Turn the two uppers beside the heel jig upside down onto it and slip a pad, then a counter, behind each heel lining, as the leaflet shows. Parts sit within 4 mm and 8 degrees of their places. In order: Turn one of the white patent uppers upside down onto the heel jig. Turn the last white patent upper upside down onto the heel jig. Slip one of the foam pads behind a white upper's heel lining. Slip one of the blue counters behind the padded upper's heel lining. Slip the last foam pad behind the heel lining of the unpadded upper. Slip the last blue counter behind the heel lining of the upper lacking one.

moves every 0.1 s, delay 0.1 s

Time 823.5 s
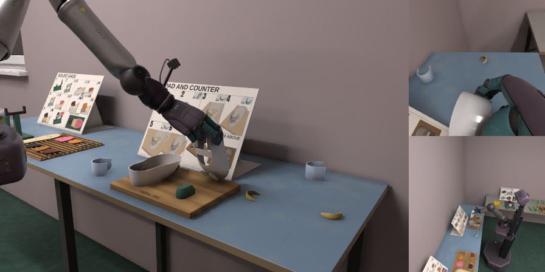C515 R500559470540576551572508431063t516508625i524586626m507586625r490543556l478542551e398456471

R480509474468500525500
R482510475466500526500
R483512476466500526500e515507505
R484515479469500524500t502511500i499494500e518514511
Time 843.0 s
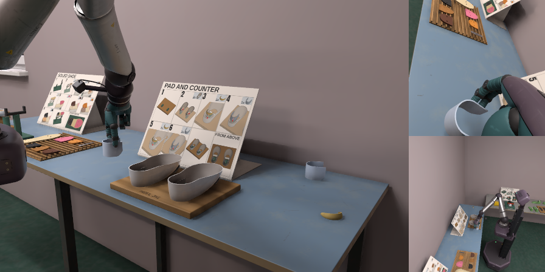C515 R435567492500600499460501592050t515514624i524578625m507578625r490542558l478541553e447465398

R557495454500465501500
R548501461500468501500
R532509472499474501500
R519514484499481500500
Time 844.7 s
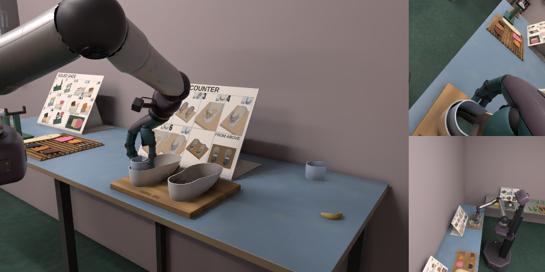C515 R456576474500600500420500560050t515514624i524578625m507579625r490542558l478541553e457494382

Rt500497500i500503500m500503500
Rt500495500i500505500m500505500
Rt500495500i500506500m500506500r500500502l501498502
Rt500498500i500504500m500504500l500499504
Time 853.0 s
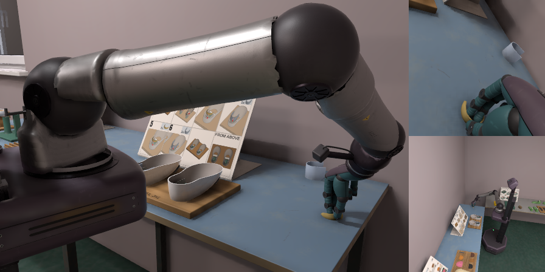C515 R575593428500600500493500600003t515536625i524555626m507552626r490540566l479539559e526504342

Rt500508498m499497498
R499497500t500506499r500500497l500500497
R499486500i499498500r500500497
R499475500m500496499r500500497l500500498
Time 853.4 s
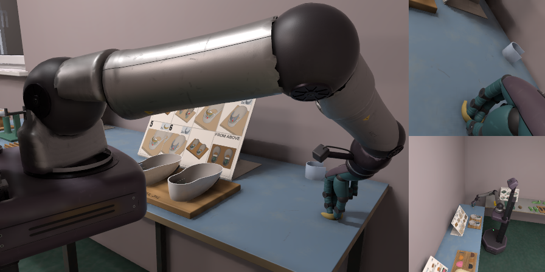C515 R575593428500600500493500600002t515537624i524555625m506553625r490540564l479539557e526503342

R498475500i499497499r500500497l500501498
R498484500
hold
Rr500501499l500500499
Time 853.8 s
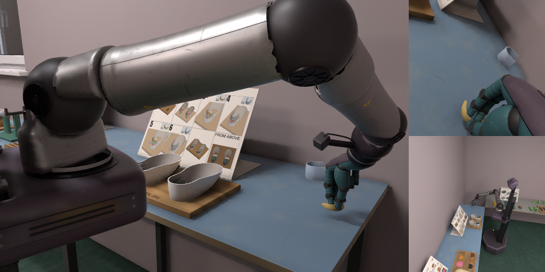C515 R575587428500600500493500600001t515537624i523554625m506552626r490540560l479540554e525499342

hold
hold
R491488502499503500500e496488498
R481478504497507500500e490471498
R463470509495512499500
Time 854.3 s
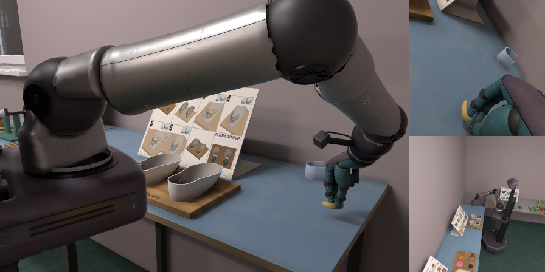C515 R575586428500600500494500600001t515537624i523554625m506552626r490541559l478540554e525499342

R446470513494515499500
R430474516493517499500
R421478516493518500500
R416482517493518501500
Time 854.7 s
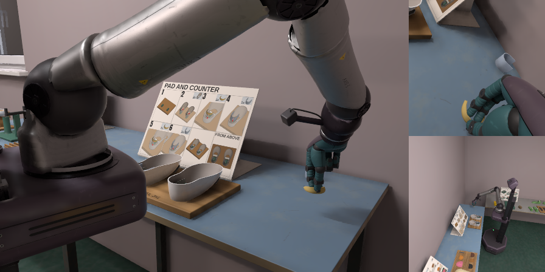C515 R561577431500600494508506599001t515537624i523554625m506552626r490541559l478540554e518480344

R414484518493518501500
R413487519493518502500
R413489518493518502500
R418493516494517502500t500506498i500499500r499501499e432451571
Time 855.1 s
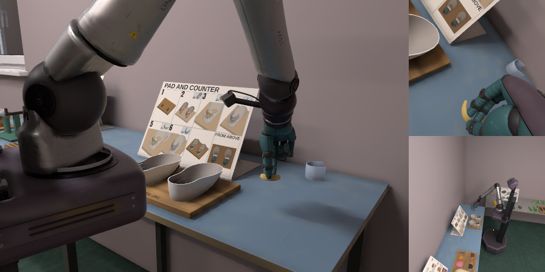C515 R534572437498599486527514595001t515537624i523554625m506552626r490541559l478540554e503454362

R424495515494516502500e433463563
R429497514495516502500e437474553
R433498513495515502500e442481544
R434499512495515502500e448487535
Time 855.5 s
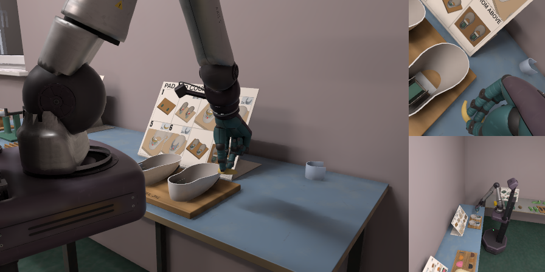C515 R509570443492598480544521587001t515537624i523555626m506552626r490542559l478540553e482440384

R439502511495515502500e456492530
R445505510495515503500e463496527
R460509507496513502500e474500526
R475512504497510502500
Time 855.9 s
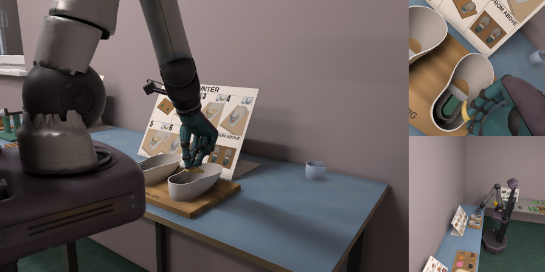C515 R489570446486596476557527578001t515537624i523555626m506552626r490542559l478540553e467436394

R488515501
R495516499499503501500
R498512499
hold
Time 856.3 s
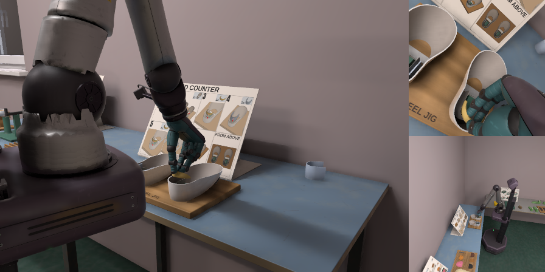C515 R483575448483595475563530572001t515537624i523555626m506552626r490542559l478540553e463438402

hold
hold
hold
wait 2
R501500498
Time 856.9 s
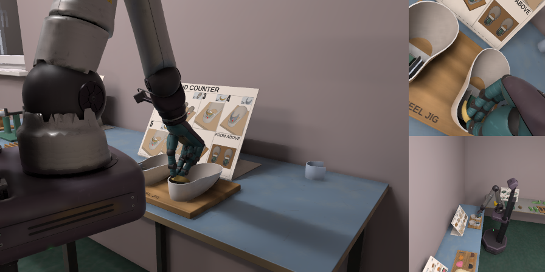C515 R482576448482595475563531571001t515537624i523555626m506552626r490542559l478540553e463439405

hold
R501500497
hold
hold
hold
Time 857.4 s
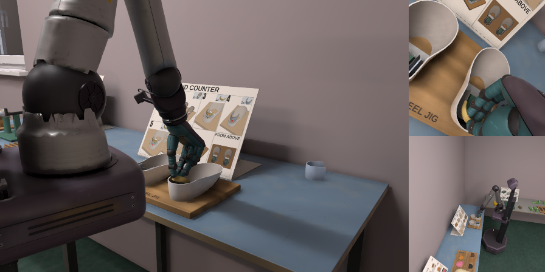C515 R483577447482595475563531571001t515537624i523555626m506552626r490542559l478540553e463439405

R501505499502499499500
R501509499503497498500t500504499m500498499
R500509499t500501500i500499500m500499500
R499505499t500499500i500501500m500501500
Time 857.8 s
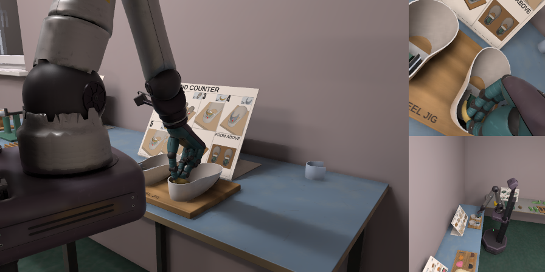C515 R483579447484596476562529573002t515537624i523555625m506552626r490542559l478540553e461439407

Rt500497500i500504500m500503500
hold
hold
Rt500501500m500504500r500500502l500500502
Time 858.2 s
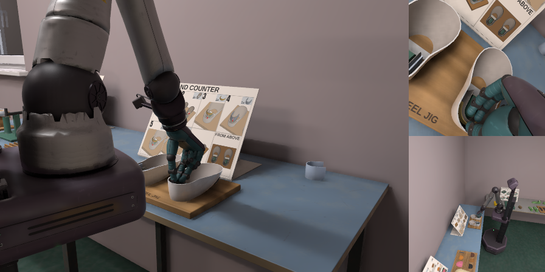C515 R483579447485596477561528574007t515534624i523558625m506555626r490542559l478540553e456440411

hold
hold
R500490497r500500502l501499502
R499480493l501499503
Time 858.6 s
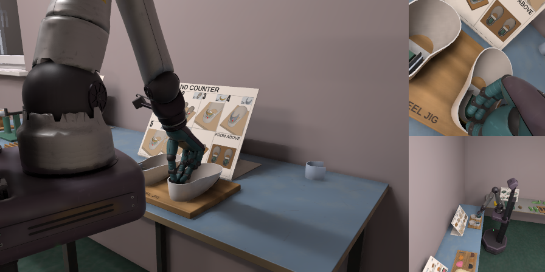C515 R483579447485596477561528574008t515535624i523559626m506559626r490542561l478540555e456440411

R498475479r500500502l501499503
R498476463r500500502
R500477451499498498500r500500502l500500502
R506476448498497497500t500498500i500502500m500502500
